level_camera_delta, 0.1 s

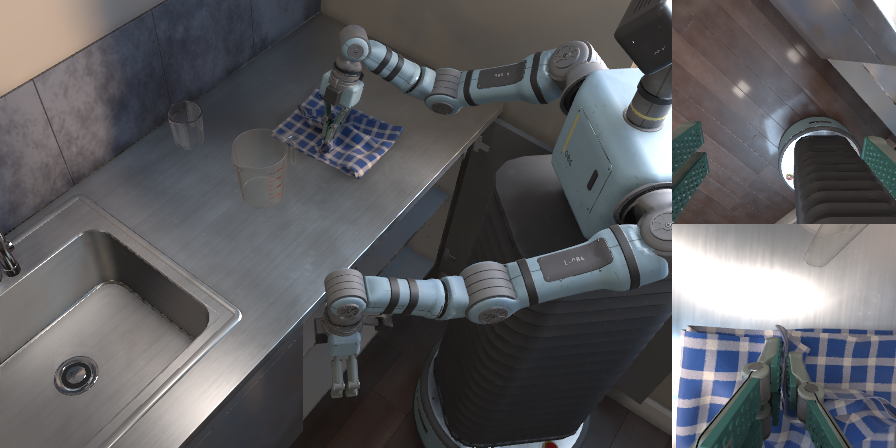R 27 1105 1153, -20 97 -17, -84 -8 54, 4. L 50 1132 581, 0 100 0, -12 0 99, 120. Camera 2090, 3 78 62, 100 -4 0

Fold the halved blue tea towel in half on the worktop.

R487517502504502497496 L500500500
